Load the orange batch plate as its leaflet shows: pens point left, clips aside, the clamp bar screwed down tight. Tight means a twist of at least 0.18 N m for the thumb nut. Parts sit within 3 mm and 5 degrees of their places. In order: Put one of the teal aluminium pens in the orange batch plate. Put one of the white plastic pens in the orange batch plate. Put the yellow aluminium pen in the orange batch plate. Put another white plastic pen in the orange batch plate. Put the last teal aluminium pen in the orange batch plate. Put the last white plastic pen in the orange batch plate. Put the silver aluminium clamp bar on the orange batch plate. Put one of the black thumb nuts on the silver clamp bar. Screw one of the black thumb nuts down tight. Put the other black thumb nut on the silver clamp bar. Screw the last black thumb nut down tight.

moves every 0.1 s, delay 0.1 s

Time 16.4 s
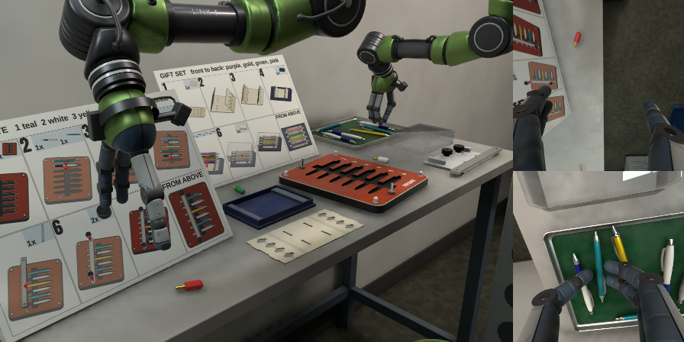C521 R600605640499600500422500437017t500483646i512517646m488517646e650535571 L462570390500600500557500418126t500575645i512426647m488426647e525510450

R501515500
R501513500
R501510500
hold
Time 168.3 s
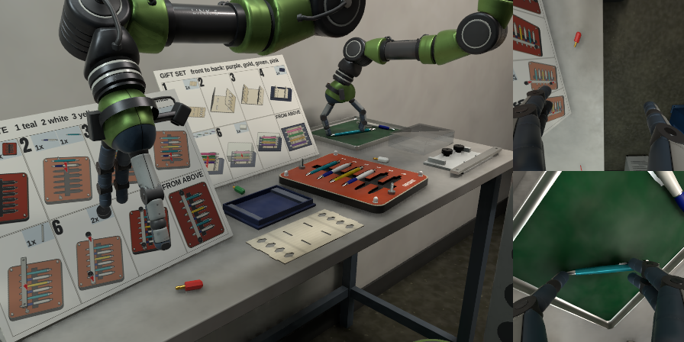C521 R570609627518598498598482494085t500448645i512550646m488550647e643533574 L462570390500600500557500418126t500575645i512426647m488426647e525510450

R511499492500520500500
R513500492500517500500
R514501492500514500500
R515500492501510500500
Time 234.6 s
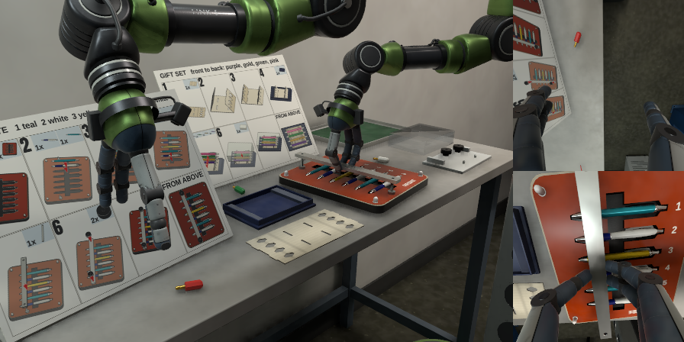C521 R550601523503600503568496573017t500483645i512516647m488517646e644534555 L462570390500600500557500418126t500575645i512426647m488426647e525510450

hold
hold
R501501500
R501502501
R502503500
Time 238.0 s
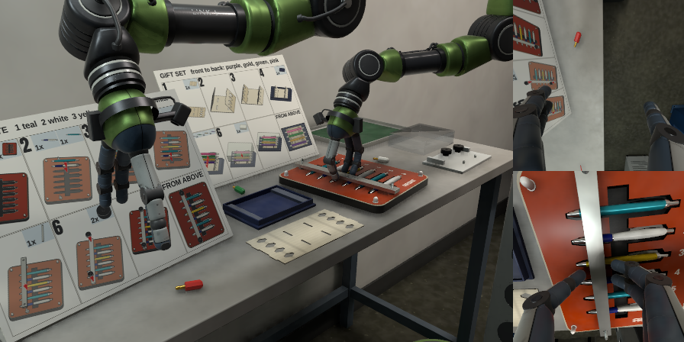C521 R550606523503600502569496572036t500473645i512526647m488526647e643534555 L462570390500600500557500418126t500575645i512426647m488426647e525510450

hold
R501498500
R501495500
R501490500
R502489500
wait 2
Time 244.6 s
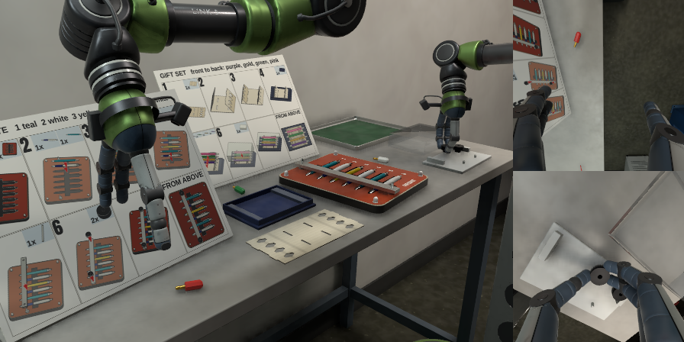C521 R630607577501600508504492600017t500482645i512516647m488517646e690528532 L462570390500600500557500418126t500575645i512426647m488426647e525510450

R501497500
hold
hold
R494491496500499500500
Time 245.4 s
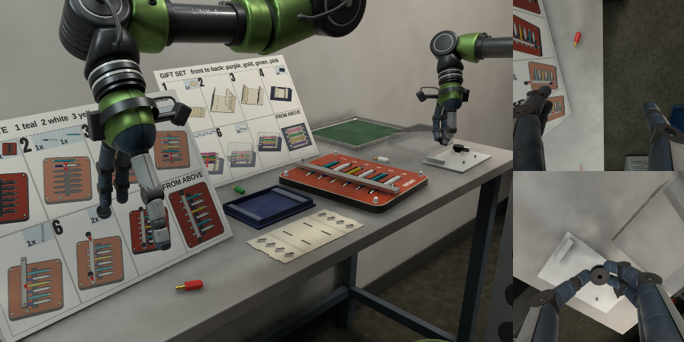C521 R625600574500600508502492600017t500482645i512516647m488517646e693528535 L462570389500600500557500418126t500575645i512426647m488426647e525510450

R439485473502486501500
R435490473502484501500
R433493473502484501500
R433495474502484500500
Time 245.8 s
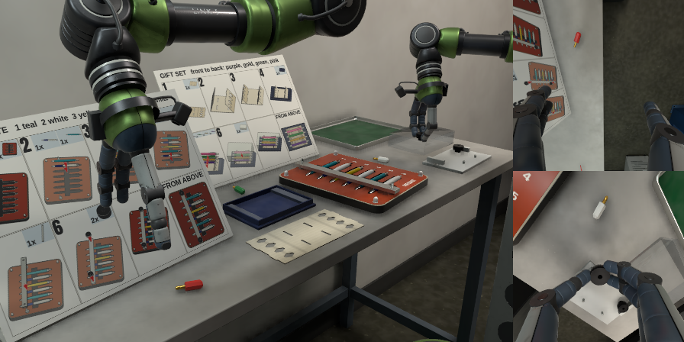C521 R606596566499599511488488599017t500482645i512516647m488517646e689532550 L462570390500600500557500418126t500575645i512426647m488426647e525510450

R434497474502483500500
R435498474501482500500
R435499474500481501500
R435499475499480501500
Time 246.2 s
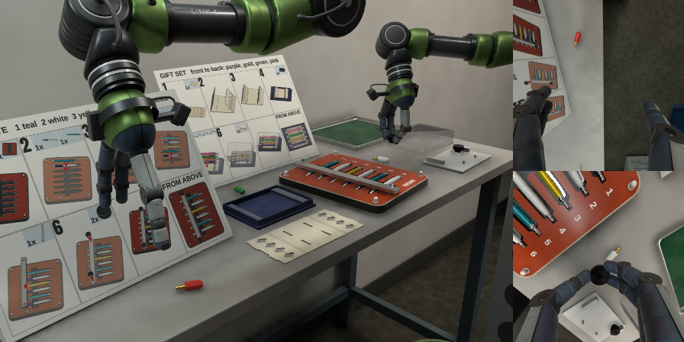C521 R585595558497599514470486594017t500482645i512516647m488517646e670536558 L462570390500600500557500418126t500575645i512426647m488426647e525510450

R434499477498479500500
R433499477498479500500
R432498477498479499500
R432498477499478500500
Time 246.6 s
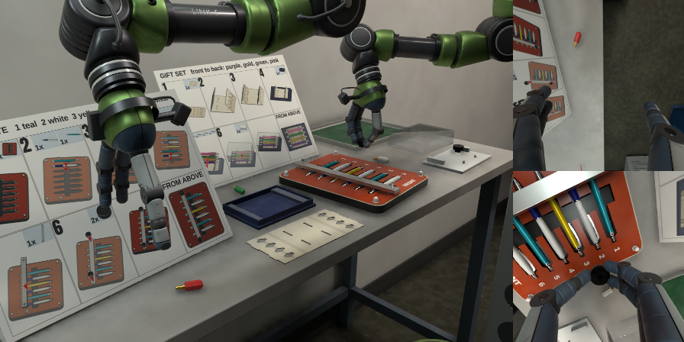C521 R564595551494599511450487586017t500482645i512516647m488517646e648535559 L462570390500600500557500418126t500575645i512426647m488426647e525510450

R432498479498478500500
R433501482498477499500
R435504486497477499500
R445506489497479499500
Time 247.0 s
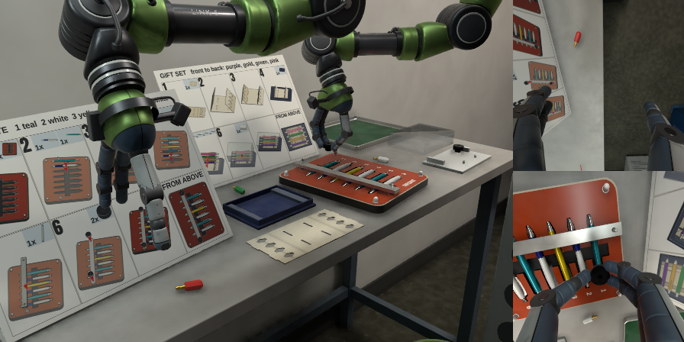C521 R542596545493599508431490571017t500482645i512516647m488517646e623528557 L462570390500600500557500418126t500575645i512426647m488426647e526510450

R459507492497483499500
R477505495
R490502498
R498500500500498500500
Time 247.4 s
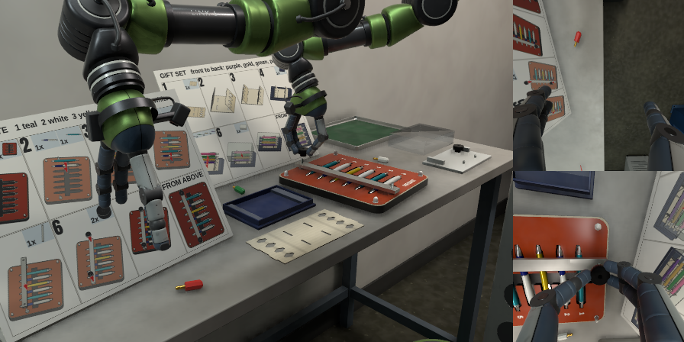C521 R528598542494600504419493559017t500482645i512516647m488517646e601514556 L462570390500600500557500418126t500575645i512426647m488426647e526510450

R501499500
Rt500510496i500490496m500490496
R502499500
hold
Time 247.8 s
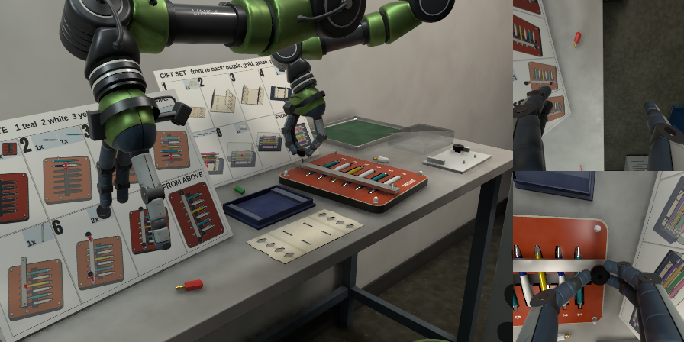C521 R528598542494600504419493558017t500482644i512515646m488517646e599512555 L462570390500600500557500418126t500575645i512426647m488426647e526510450

R502500501
R503501501500500501500
R504502501
R504503501
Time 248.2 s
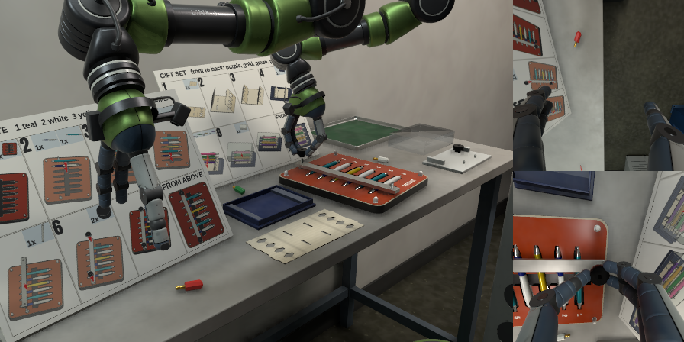C521 R528598542493600504419492558017t500482644i512515646m488517646e600512555 L462570390500600500557500418126t500575645i512426647m488426647e526510450

hold
hold
hold
hold
hold
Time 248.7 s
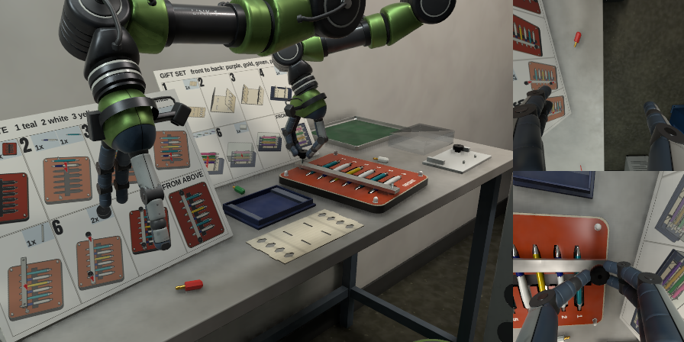C521 R529599542493600504419492558017t500482644i512515646m488517646e600513555 L462570390500600500557500418126t500575645i512426647m488426647e526510450

hold
R503498500
hold
hold
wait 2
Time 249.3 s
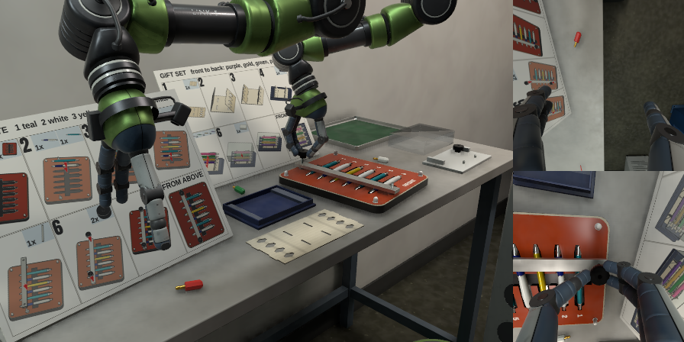C521 R529599542493600504419492558017t500482644i512515646m488517646e601513556 L462570390500600500557500418126t500575645i512426647m488426647e526510450

R501500500
R500500500
hold
hold
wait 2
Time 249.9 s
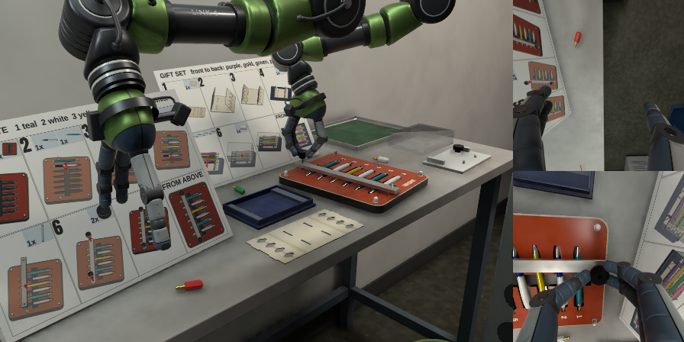C521 R528599542493600504419492558017t500482644i512515646m488517646e600513555 L462570390500600500557500418126t500575645i512426647m488426647e526510450

R502501500
R502502500
R502503500
R502502500
hold
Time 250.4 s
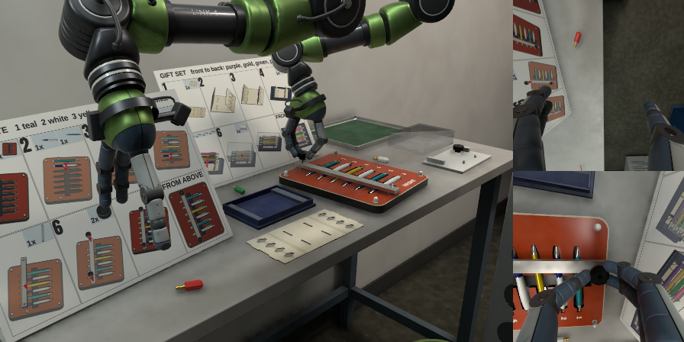C521 R528600542493600504419492558017t500482644i512515646m488517646e600512555 L462570390500600500557500418126t500575645i512426647m488426647e526510450

R502500500
R502500500
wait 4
R502500500
R502501500
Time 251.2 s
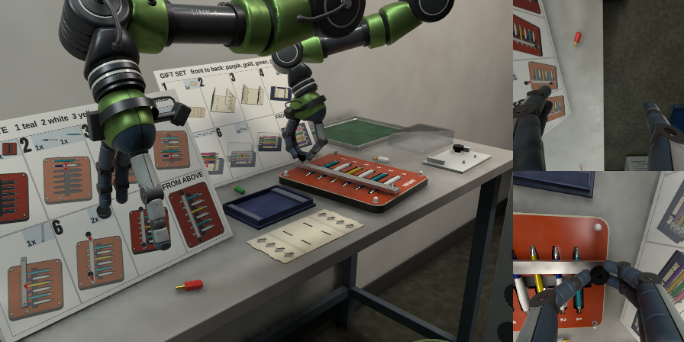C521 R528601542493600504419492558017t500482644i512515646m488517646e599512555 L462570390500600500557500418126t500575645i512426647m488426647e526510450

R502501501
R501501501
hold
hold
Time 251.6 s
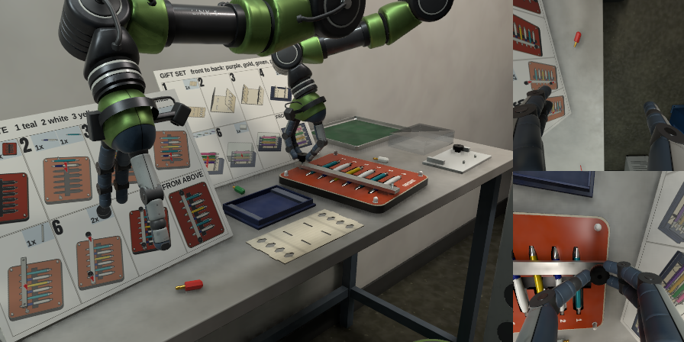C521 R528601542493600504419492558017t500482645i512515646m488517646e599512555 L462570390500600500557500418126t500575645i512426647m488426647e526510450

hold
hold
R502499501
R502500501
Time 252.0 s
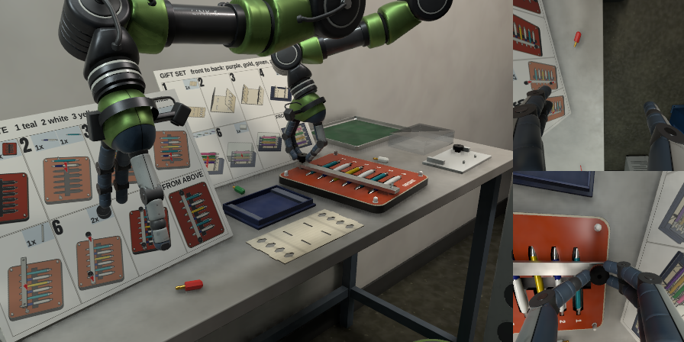C521 R528602542493600504419492558017t500482645i512515646m488516646e598511555 L462570389500600500557500418126t500575645i512426647m488426647e526510450

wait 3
R502500501501520500500
R501500500501541500500m500492498
R501500500500559500500
R502500500500567501500
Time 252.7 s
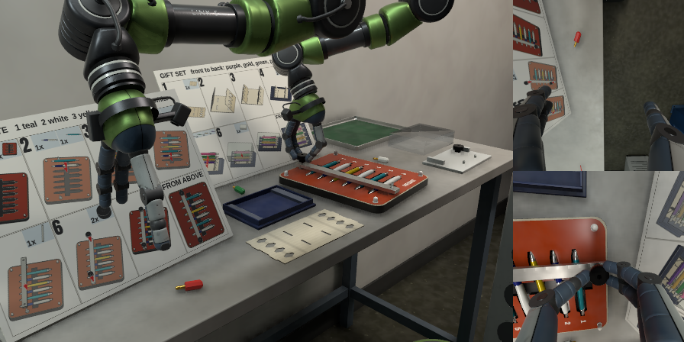C521 R528602542494600506428491569017t500481645i512515646m488516646e600513556 L462570389500600500557500418126t500575645i512426647m488426647e526510450

R502500500499569501500
R502501500499570501500
R502501500499570501500
R502501500499570501500
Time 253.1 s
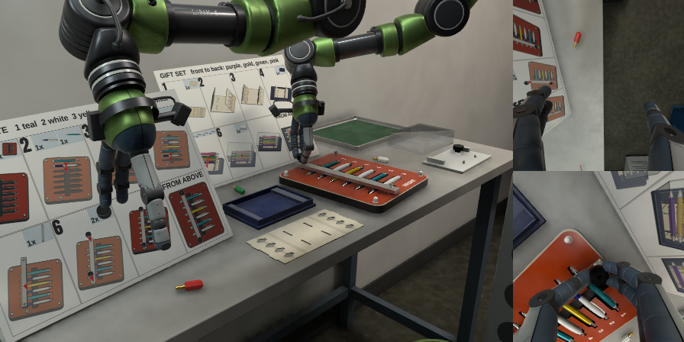C521 R528602543499600509491491599017t500481644i512514646m488516646e611521558 L462570390500600500557500418126t500575645i512426647m488426647e526510450

R502500501499570501500
R502501501499570501500
R502501501499570501500
R502501500500567501500
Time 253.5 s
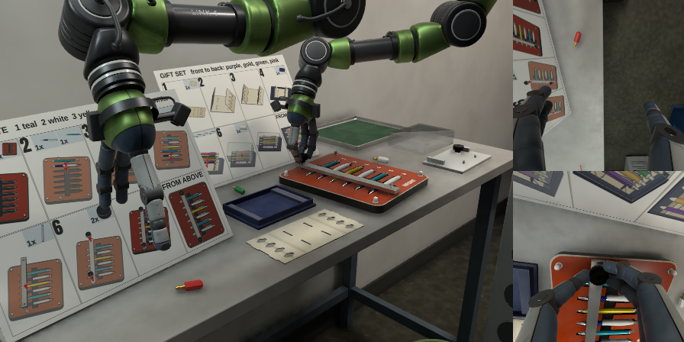C521 R528602543505600508560491579017t500481644i512514646m488516646e621527557 L462570389500600500557500418126t500575645i512426647m488426647e526510450

R502501500500550502500
Ri500493497
hold
hold
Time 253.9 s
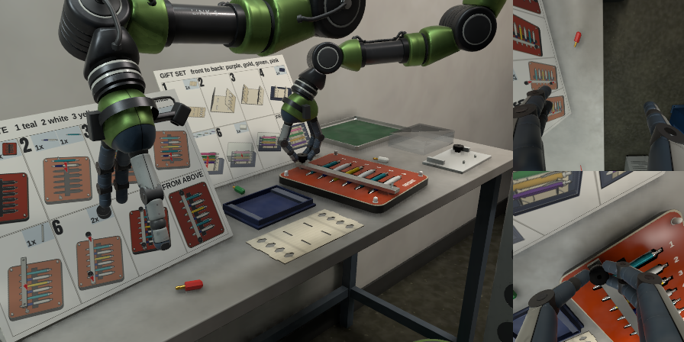C521 R528602543508600503594492532017t500481644i512514646m488516646e625529555 L462570390500600500557500418126t500575645i512426647m488426647e526510450

hold
hold
R502500499t500509497i500494498m500494498
R502499499500497500500t500503499i500498499m500498499
R502498499500480500500t500499500i500501500m500501500
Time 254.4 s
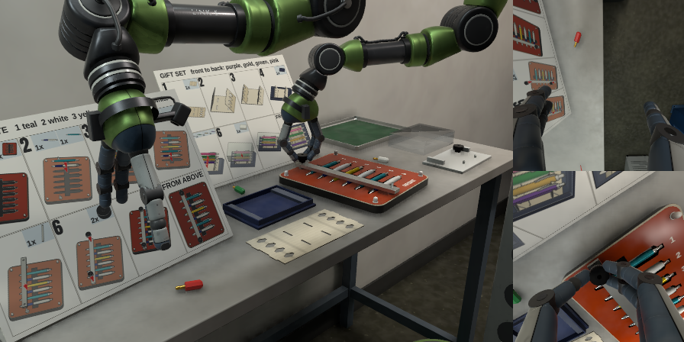C521 R528602543507600503595492529017t500481644i512514646m488516646e626529555 L462570390500600500557500418126t500575645i512426647m488426647e526510450

R503498498500459499500t500498500i500502500m500502500
R503498498500442499500t500497500i500503500m500503500
R502498498499432500500t500496500i500504500m500504500
R502499498499429500500t500493500i500509500m500509500
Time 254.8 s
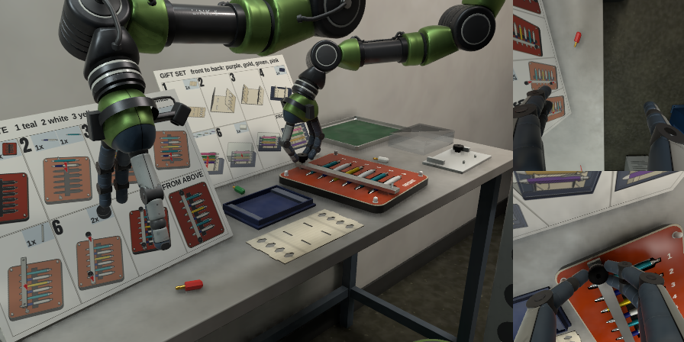C521 R528602543507600506581491558023t500478645i512517646m488518646e624528556 L462570390500600500557500418126t500575645i512426647m488426647e526510450

R500498499498427501500t500492500
R501499499499427500500t500497501i500507501
R501499499499427500500
R501498499499427500500
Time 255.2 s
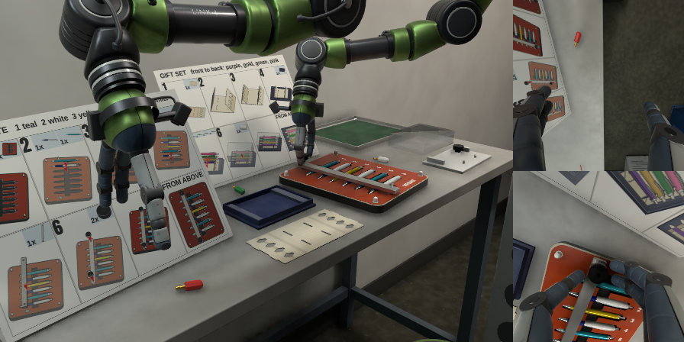C521 R529602543501600510518490598038t500471645i512525646m488526646e616524558 L462570390500600500557500418126t500575645i512426647m488426647e526510450

R502498500499427499500
R502497500499427499500
R502497500500427499500
R503497500500427499500
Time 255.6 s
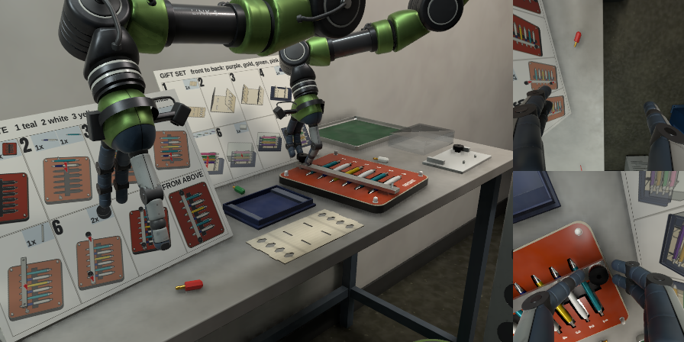C521 R528602543494600507444491582038t500472646i512527647m488527646e604516557 L462570390500600500557500418126t500575645i512426647m488426647e526510450

R503498500500427499500
R504498500500428499500
R504498500500428499500
R504498500501427499500
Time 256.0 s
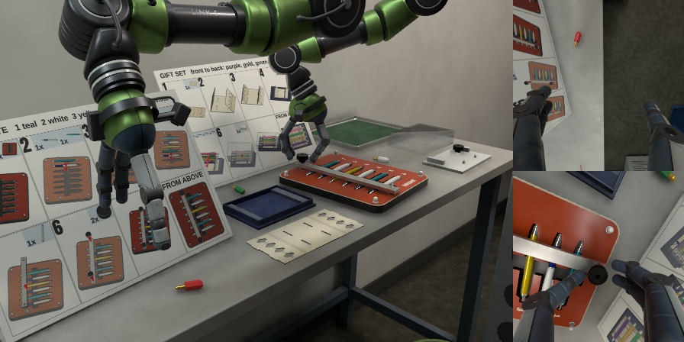C521 R528602543490600501402490519038t500472646i512527647m488527646e595508553 L462570390500600500557500418126t500575645i512426647m488426647e526510450

R503498501501427499500
R503499501501427500500
R502499501501427500500
R502499501501427500500
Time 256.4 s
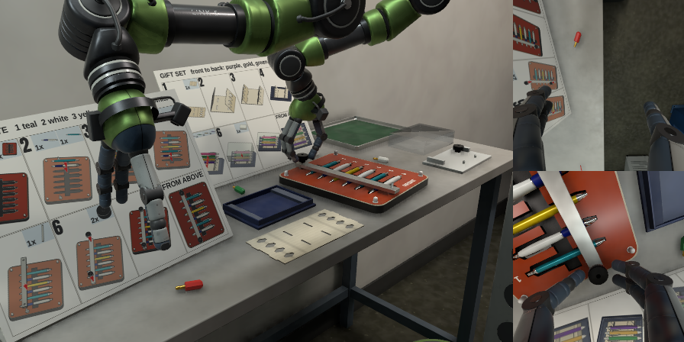C521 R528602543493600494417491445038t500472646i512527647m488527646e596508549 L462570390500600500557500418126t500575645i512426647m488426647e526510450

R502498501501427500500
R502498501502427500500
R502498501501428500500
R501499501501427501500
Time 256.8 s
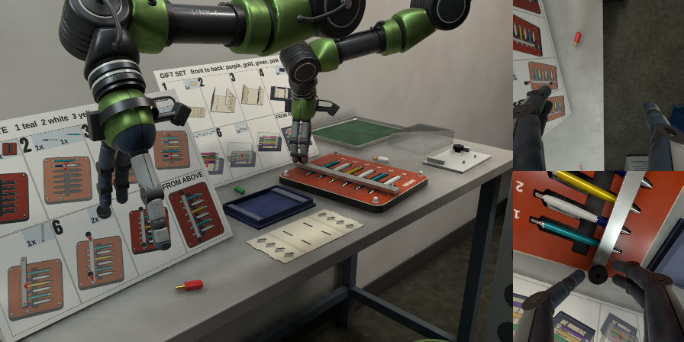C521 R528601543499600491481491402038t500472646i512527647m488527646e606517548 L462570390500600500557500418126t500575645i512426647m488426647e526510450

R500499501501427501500
R500499501501427501500
R501499500501428501500
R501499500500428501500
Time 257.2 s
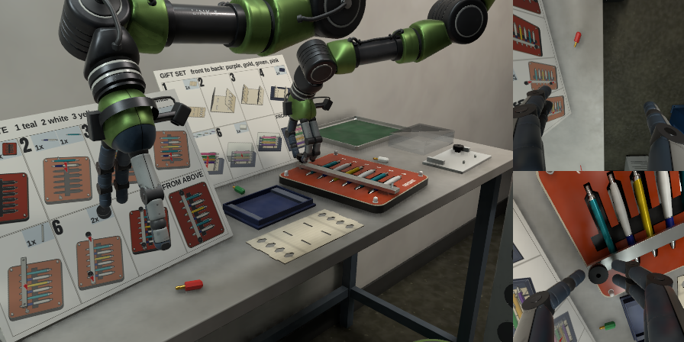C521 R528601543506600493555491417038t500472646i512527647m488527646e617524550 L462570390500600500557500418126t500575645i512426647m488426647e526510450

R501499500500430502500
R500498501500447502500
R500498501500468502500
hold
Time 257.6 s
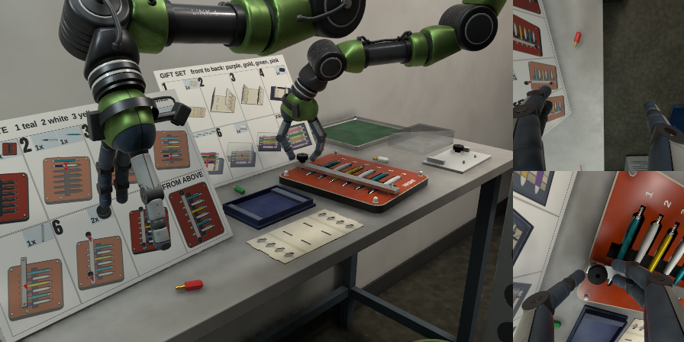C521 R528601543509600499597491476038t500472646i512527647m488527646e625528553 L462570390500600500557500418126t500575645i512426647m488426647e526510450

hold
hold
hold
R502501500t500504500i500496500m500498501
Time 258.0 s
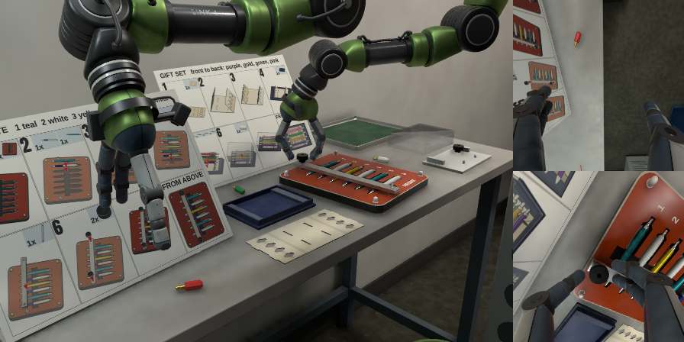C521 R528601543508600500599492488038t500472646i512527647m488527646e625529554 L462570390500600500557500418126t500575645i512426647m488426647e526510450

R502501500500504500500t500505500i500494500m500496501
R502502500500522500500t500505500m500496500
R501500500500543500500t500505500i500494500m500494500
R501500501500560500500t500505500i500494500m500494500
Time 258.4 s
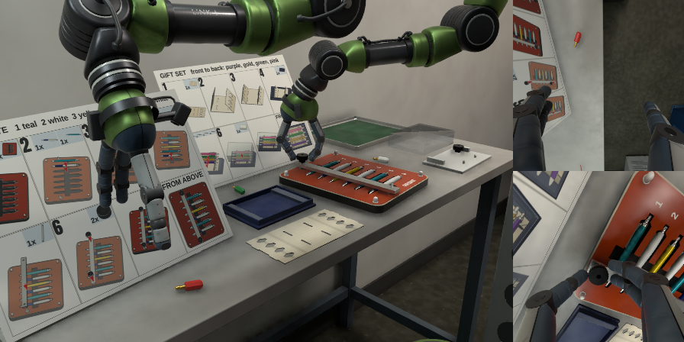C521 R528602543508600499597492478029t500477646i512522647m488523647e625529553 L462570390500600500557500418126t500575645i512426647m488426647e526510450

R502499501500568501500t500505500i500494500m500495500
R502499501501572501500t500500499i500494500m500494500
R503499501501573501500i500494500m500494500
R502498501501573500500i500494500m500494500
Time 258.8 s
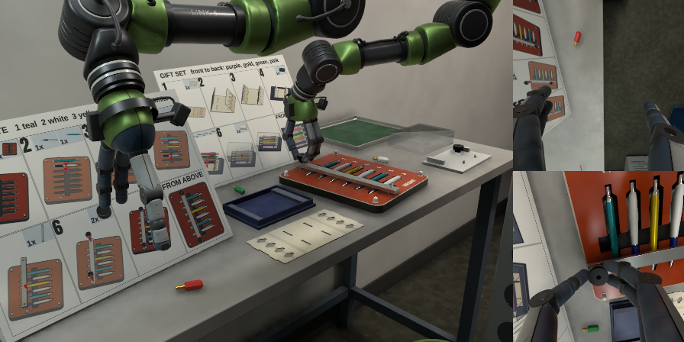C521 R529602543506600493559491420021t500478646i512515647m488517647e620526551 L462570390500600500557500418126t500575645i512426647m488426647e526510450

R502498501501573500500t500502499i500499499m500499499
R501498501501573500500t500506498i500498498m500497498
R501498501501573499500t500510497i500496497m500494497
R502498500500573499500i500494498m500492497
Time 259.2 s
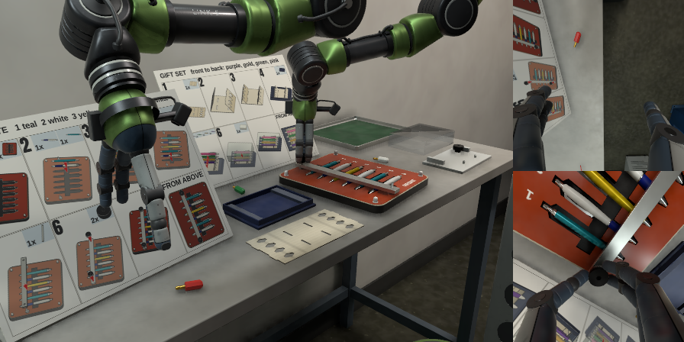C521 R529602543498600491485491402019t500479645i512514647m488517647e609519548 L462570389500600500557500418126t500575645i512426647m488426647e526510450

R502497500500573499500t500508498
R502497500500573499500i500493498
R502497500500573499500
R502498500499574499500
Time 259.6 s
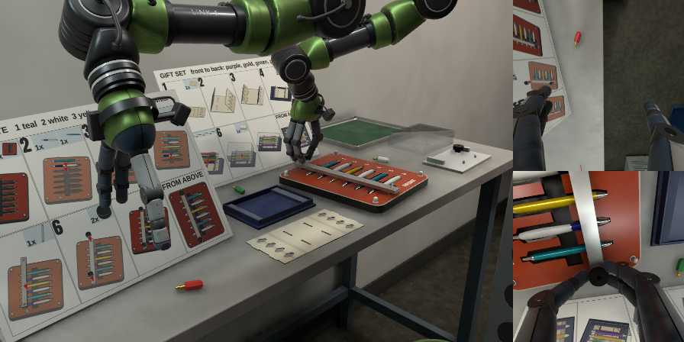C521 R529602543493600495420491440018t500480645i512514647m488516647e598510548 L462570390500600500557500418126t500575645i512426647m488426647e526510450

R502498500499574500500
R502498500499574500500
R502498500499574500500
R502498500498573500500
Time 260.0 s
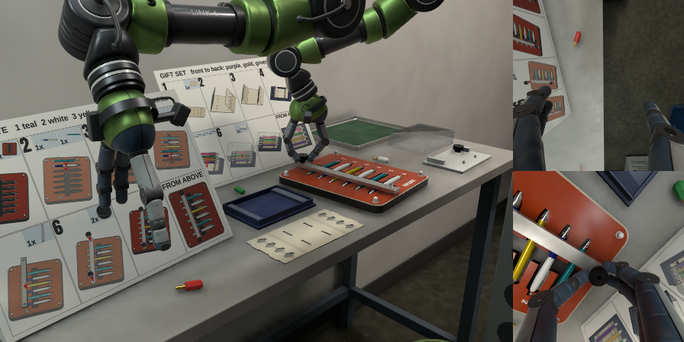C521 R528602543491600502401491514018t500480645i512513647m488516647e594506552 L462570389500600500557500418126t500575645i512426647m488426647e526510450

R502498499498573500500
R502498499498573501500
R502498498498574501500
R501498499498574501500
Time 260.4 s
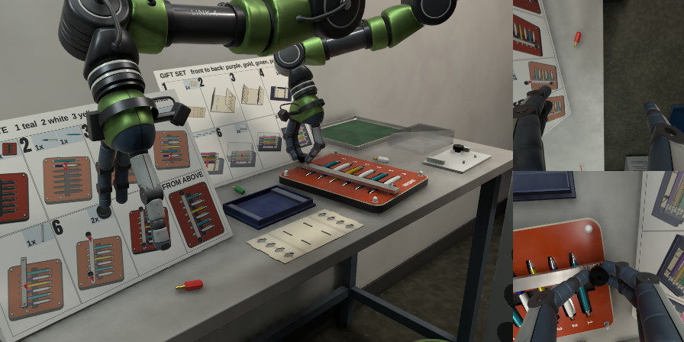C521 R528602543494600508439490579018t500480645i512513647m488516647e601514556 L462570390500600500557500418126t500575645i512426647m488426647e526510450

R501498499498574501500
R501498499498574501500
R501498499498574502500
R501498499499574502500
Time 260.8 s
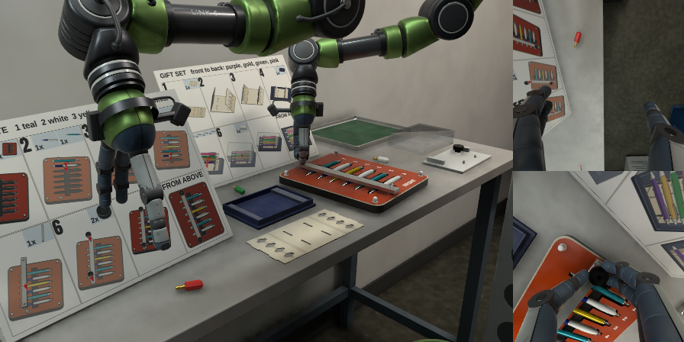C521 R528602543502600510513490599018t500480645i512514647m488516647e613522558 L462570390500600500557500418126t500575645i512426647m488426647e526510450

R501499499499573502500
R501499499499572502500
R500499499499569502500
R500498498499552503500
